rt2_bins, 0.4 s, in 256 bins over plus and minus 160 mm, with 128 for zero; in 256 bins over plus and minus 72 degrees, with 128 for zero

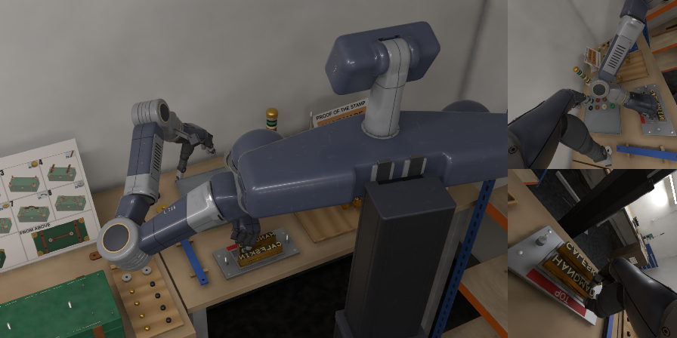R 338 200 842, -7 29 -95, -98 -21 0, 9, tips 14 31 124, 16 64 125, 7 45 63, -10 43 56, -22 42 51. L 404 301 1106, -1 0 -100, -63 78 0, 96, tips 15 12 123, 21 -106 124, 4 -106 125, -13 -107 122, -28 -104 102. Base. Camera -804 438 2147, 73 -17 -66, -23 -97 0

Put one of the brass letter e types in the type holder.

0 128 128 131 128 128 128 230 128 128 128 128 128 128 128 127 134 128 127 134 128 126 132 128 128 128 128 128 128 0 128 128 128 128 128 128 128 128 128 128 128 128 128 128 128 128 128 128
